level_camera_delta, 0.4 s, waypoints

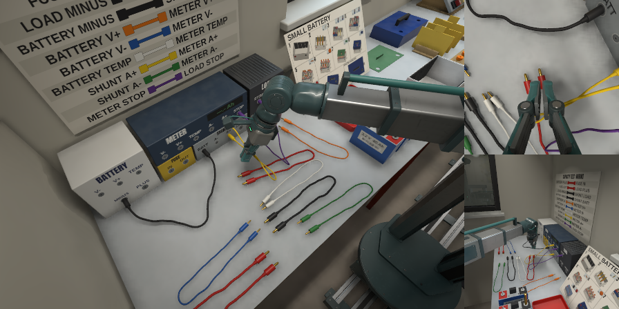R 3 597 446, -36 93 -9, -17 3 99, 3. Base. Camera 700, -5 80 60, 100 6 0

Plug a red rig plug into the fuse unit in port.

R506541501500474501504 B500500500
